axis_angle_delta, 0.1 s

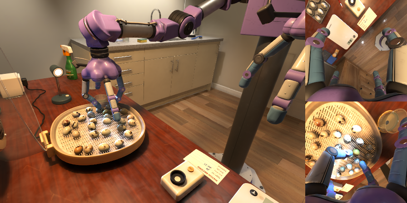R 702 -555 110, -2 2 -100, -83 56 3, 38, tips 0 -29 178, 143 0 160, 0 28 178, -143 0 160. L 737 -14 287, 0 0 -100, -45 -90 0, 195, tips 0 110 179, 110 0 179, 0 -110 179, -110 0 179. Camera 1136 -135 420, -80 -40 -45, -47 88 4

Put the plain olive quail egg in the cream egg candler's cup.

right position: 0.2 -0.1 -0.9; rotation: 0.41 0.70 0.58 1.7; gripper: 3.7; thumb: 0.0 0.1 0.0; index: -0.1 0.0 0.0; middle: 0.0 -0.2 -0.1; ring: 0.1 0.0 0.0
